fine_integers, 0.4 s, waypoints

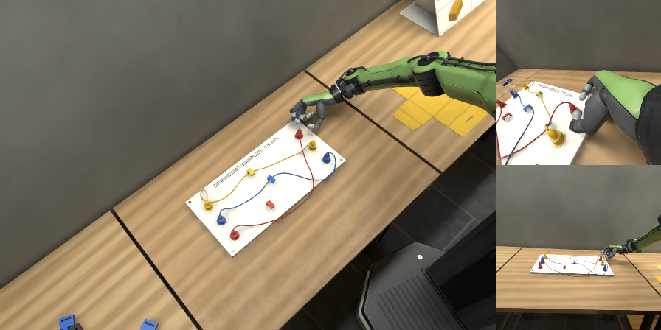R 271 -625 46, 65 49 -58, 60 -80 0, 14, tips 18 27 107, 17 68 107, 7 43 73, -10 40 65. Base. Camera 684 17 1104, -16 -48 -86, -91 41 -6
27144,-62476,4625,-24240,-8090,-12572,1386,1751,2681,10656,1733,6795,10746,661,4339,7341,-995,4006,6497,0,0,0

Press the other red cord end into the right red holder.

27210,-62141,7660,-23449,-9634,-12170,1419,1746,2680,10656,1712,6810,10739,662,4359,7385,-997,4052,6615,-23,0,-1
